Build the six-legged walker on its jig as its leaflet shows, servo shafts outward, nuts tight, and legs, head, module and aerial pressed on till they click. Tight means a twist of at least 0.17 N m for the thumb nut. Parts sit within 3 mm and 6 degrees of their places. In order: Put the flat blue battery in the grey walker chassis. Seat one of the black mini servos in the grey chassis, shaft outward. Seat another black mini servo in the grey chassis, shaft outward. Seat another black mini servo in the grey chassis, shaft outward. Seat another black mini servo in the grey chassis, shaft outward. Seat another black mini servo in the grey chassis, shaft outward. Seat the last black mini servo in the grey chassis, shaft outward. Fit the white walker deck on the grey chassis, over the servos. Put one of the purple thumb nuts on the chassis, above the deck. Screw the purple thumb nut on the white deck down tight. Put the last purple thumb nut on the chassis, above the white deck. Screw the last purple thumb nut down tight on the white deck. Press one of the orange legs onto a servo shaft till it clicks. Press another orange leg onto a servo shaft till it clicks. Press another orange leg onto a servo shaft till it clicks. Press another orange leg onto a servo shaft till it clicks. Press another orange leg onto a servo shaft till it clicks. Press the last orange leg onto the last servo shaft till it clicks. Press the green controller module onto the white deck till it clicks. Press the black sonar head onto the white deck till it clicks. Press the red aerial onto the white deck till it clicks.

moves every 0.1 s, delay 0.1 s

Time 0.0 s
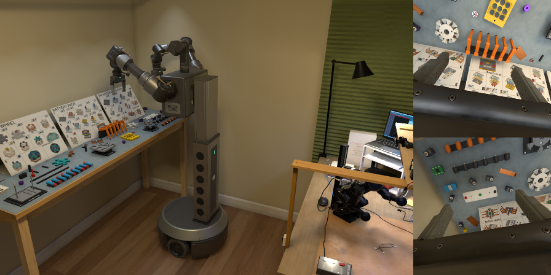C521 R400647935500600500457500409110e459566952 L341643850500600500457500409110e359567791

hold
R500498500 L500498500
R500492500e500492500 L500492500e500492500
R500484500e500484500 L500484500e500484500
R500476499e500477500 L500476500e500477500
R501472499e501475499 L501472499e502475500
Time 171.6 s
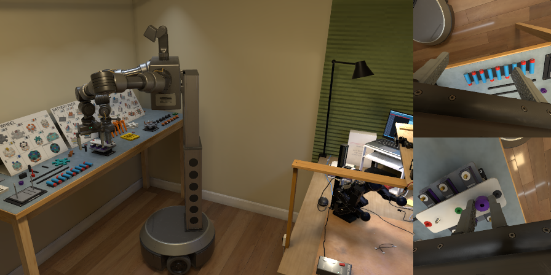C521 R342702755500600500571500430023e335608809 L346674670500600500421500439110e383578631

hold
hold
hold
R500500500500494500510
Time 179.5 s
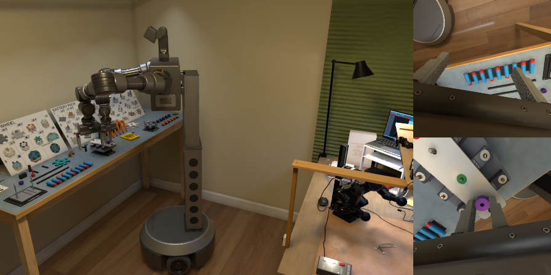C521 R342702755500600500586500552024e334606809 L346674670500600500421500439110e384578631

R500500500500546500500e500499501
R501500500500533500500
R500500500500494500500e500501500
hold
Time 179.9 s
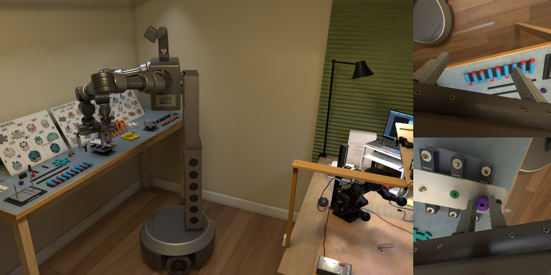C521 R342701755500600500600500500022e334607809 L346674670500600500421500439110e383578631

hold
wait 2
R500500500500499500512
hold
hold
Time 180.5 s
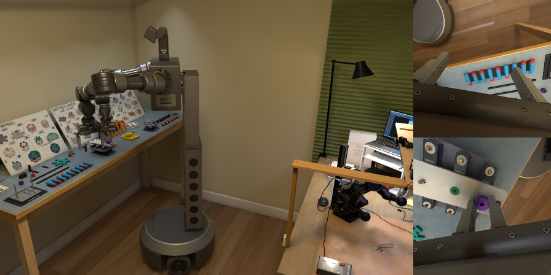C521 R342701755500600500599500515022e334607809 L346674670500600500421500439110e383578631

hold
hold
R500499500
hold
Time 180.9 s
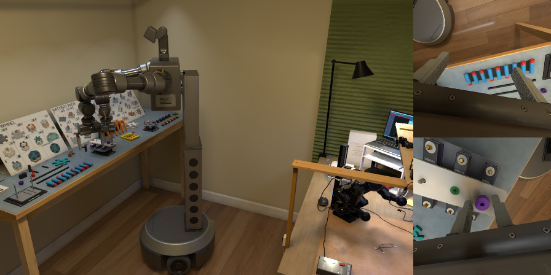C521 R342702755500600500599500516034e334607809 L346674670500600500421500439110e383578631

hold
hold
R500492501
R500481502
R499465507e495465506
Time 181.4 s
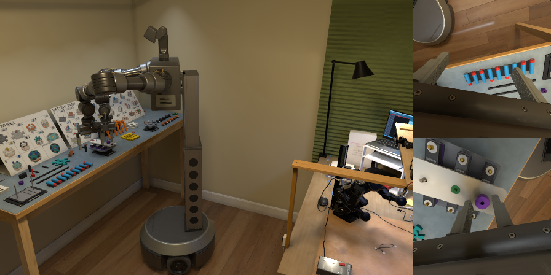C521 R342699755500600500599500516034e334606809 L346674670500600500421500439110e384578631

R498455515e494448512 Le500499500
R495459534e493449529
R493472552e492466549
R490484564e493480561
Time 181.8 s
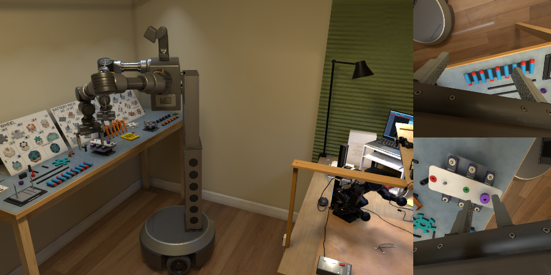C521 R340683767499600500599501516034e331587821 L346674670500600500421500439110e383578631

R489492566e496489565
R489496567e500493567
R490497567e505494566
R490496566e510494566
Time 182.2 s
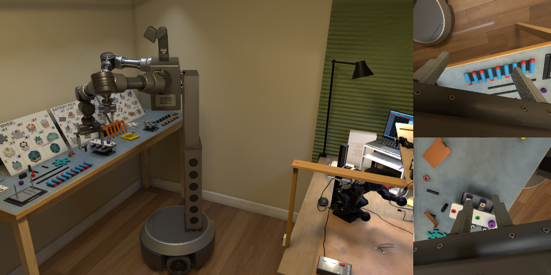C521 R336680794500600500599500516034e331583848 L346674670500600500421500439110e383578631

R490495565e515494565
R490496565e519495562
R490497566e524498564
R490496566e528501561
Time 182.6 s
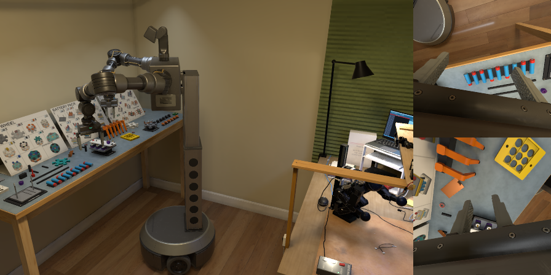C521 R332679817500600500599500516034e336581868 L346674670500600500421500439110e384578631

R490496567
R490495563
R491496557
R493497543
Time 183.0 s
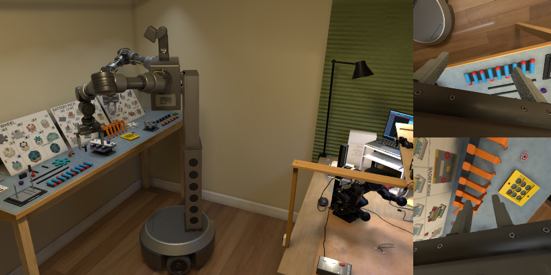C521 R328677844500600500599500516034e348582892 L346674670500600500421500439110e383578631

R496499528
R498499513
hold
hold
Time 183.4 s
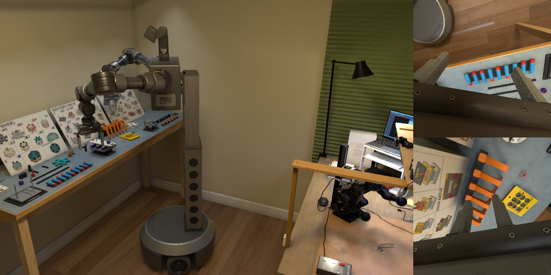C521 R326676854500600500599500516034e356582901 L346674670500600500421500439110e383578631

hold
R500500500 B500500501
B502500508
B506500521
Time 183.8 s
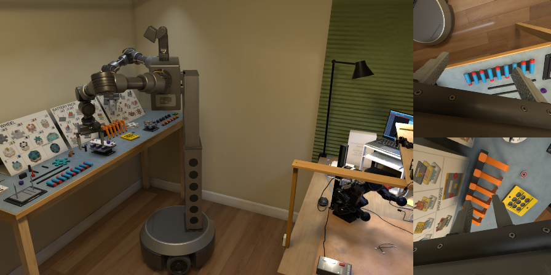C521 R326676854500600500599500516034e355582901 L346674670500600500421500439110e383578631

R499500499 B511500538
R498500497 L500501497 B515501552
B518501564
R499500496 B519501571
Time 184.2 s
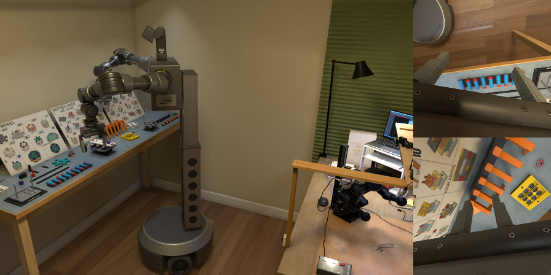C521 R313676839500600500596500527034e340582891 L354674658500600500428500430110e393578625

L501500499 B521502576
B522502578
R500499500 B521501573
B518501566
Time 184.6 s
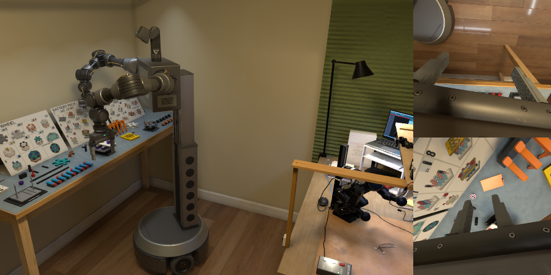C521 R294676806500600500588500547034e309582863 L373674639500600500445500416110e418578614

R500500501 B516501558
B513501547
B509501530
R501500503 L500499502 B504500515
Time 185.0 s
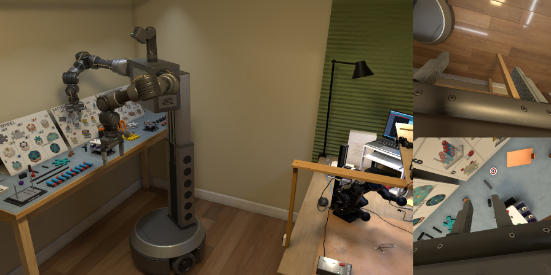C521 R284676780500600500580500560034e290582837 L388674627500600500458500409110e439578610

L498499502 B502500500
B502500486
R500500502 L499499502 B504500473
R499500501 L498500501 B505500462
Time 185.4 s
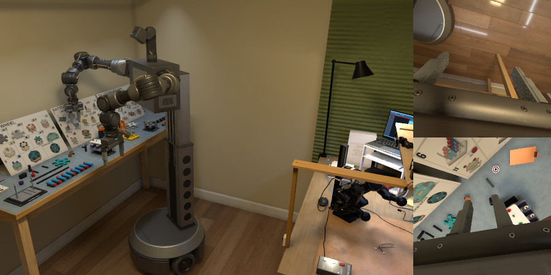C521 R284676783500600500581500559034e289582838 L384674628500600500457500410110e435578609

R499500501 B507500452
B509500443
R500500502 B510500434
L499500501 B511500428
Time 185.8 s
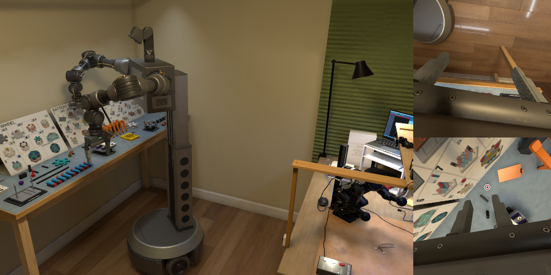C521 R285676800500600500588500548034e295582851 L364674633500600500446500416110e416578609

B512499421
B513499418
R500500501 B513499415
L500499501 B513499416
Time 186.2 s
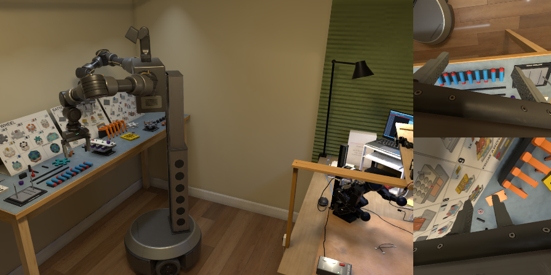C521 R293676833500600500597500524034e318582882 L327674652500600500426500432110e368578616

B513499417
R501500500 B512499419
B511499425
B511499431
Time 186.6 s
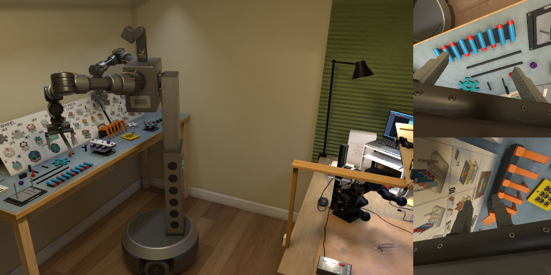C521 R305677858500600500600500504034e337582898 L302674673500600500414500449110e339578627

B510500440
R500499499 B508500449
L501500498 B506500459
R500499498 B505500469
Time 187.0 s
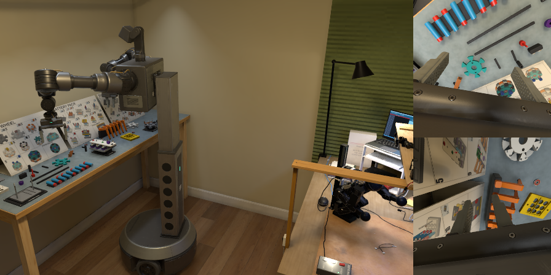C521 R318677875500600500599500488034e358582911 L285674693500600500407500464110e312578643

B503500480
hold
R499500499 L501500498
L501500498
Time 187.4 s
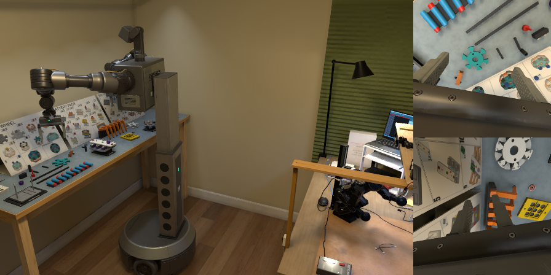C521 R323677880500600500599500483034e366582914 L281674700500600500405500468110e304578650

R500499499
hold
hold
L499500499500500500460
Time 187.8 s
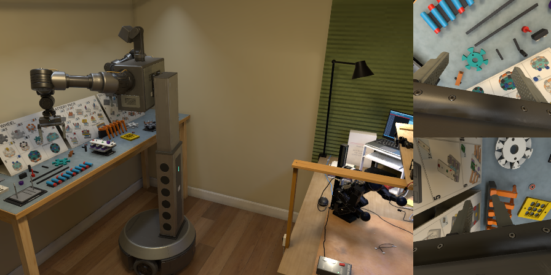C521 R323676879500600500599500483034e366582914 L282674699500600500405500468110e304578649

L496502493500499500460
L491505485500498500460
L483511471500497500500
L475515459500495500460
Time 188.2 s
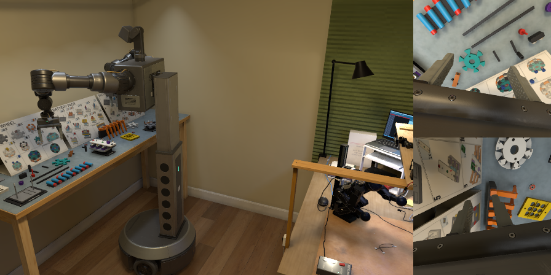C521 R323676879500600500599500483034e366582914 L279675695500600500406500466087e305579648

L469518449500493500460
L467518446500492501468
L467519445500491501500
L467520447499490501500
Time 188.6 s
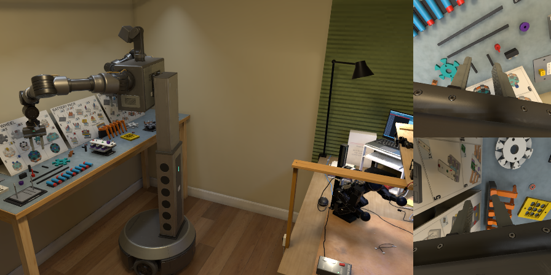C521 R323676879500600500599500483034e366582914 L267682675501600501410501457034e309584642

L468525448499490500500
L470530452499491501500
L477540463499493501500e489534512
L485546476499495501500e489536515
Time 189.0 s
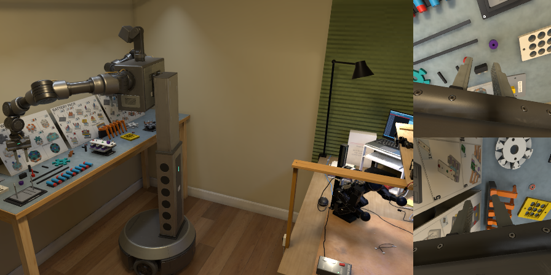C521 R323676879500600500599500483034e366582914 L253695653501600500416500445034e306595645

L494541489500497501500e492529512
L498527497e495519508
L500513501e498510503
hold
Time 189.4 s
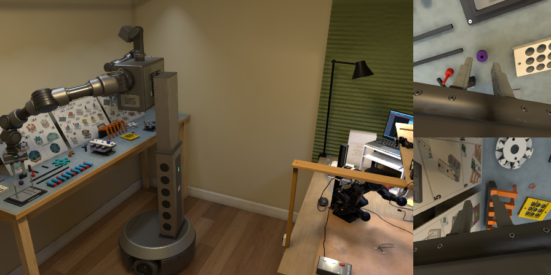C521 R322676879500600500599500483034e366582914 L252707650500600500418500443034e304603648

hold
L500499501500500500500
L500501500
L499505501
L499511501
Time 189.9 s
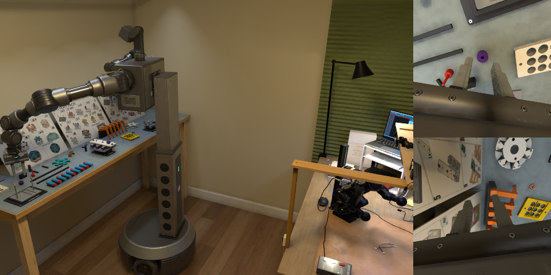C521 R323676879500600500599500483034e365582914 L252708650500600500418500443034e304605649

L499519502
L498525501
L499524501e495516515
L499517500
